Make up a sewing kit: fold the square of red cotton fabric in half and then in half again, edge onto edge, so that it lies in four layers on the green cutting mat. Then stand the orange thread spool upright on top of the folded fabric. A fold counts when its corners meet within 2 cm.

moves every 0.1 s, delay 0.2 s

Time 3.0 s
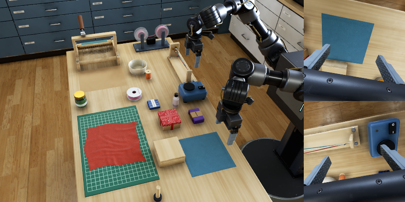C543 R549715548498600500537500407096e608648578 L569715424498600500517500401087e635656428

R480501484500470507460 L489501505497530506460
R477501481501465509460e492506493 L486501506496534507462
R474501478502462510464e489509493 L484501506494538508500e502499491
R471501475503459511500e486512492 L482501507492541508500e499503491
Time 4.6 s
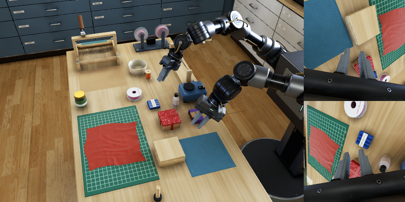C543 R504717503450583476538546580020e591666556 L541717437451587496424459550021e636657420

R473514463513471521500e490521486 L484504512481532508500e497505496
R475515464513473521500e489524486 L485505511482530508500e497505498
R475516466512475521500e489526487 L485505511482527508500e496507497
R476518469511479520500e489529487 L486506511484524508500e495508496
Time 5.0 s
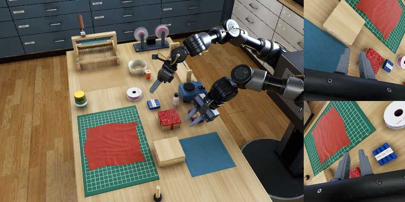C543 R494722490440573469494535593020e587675549 L535719441441581498454469584021e634659420

R477519473510483518500e490528487 L487506511486520507500e495508499
R479521476508485516500 L488507509488517507500e496505500
R480524478506487515500 L488508510489515507500
R479528481504490513500 L488509509491512507500
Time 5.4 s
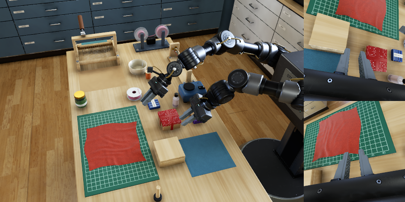C543 R485730478432562461462516591020e584687542 L529722446433574500485486598021e632662419

R480531482502491512500 L488509509492511507500e493510498
R484527486501493509500 L490508506494508506500e493511496
R489520490501496507500e497532489 L493506504496505504500e494509496
R495509495500498504500 L497502503498503502500e497505498
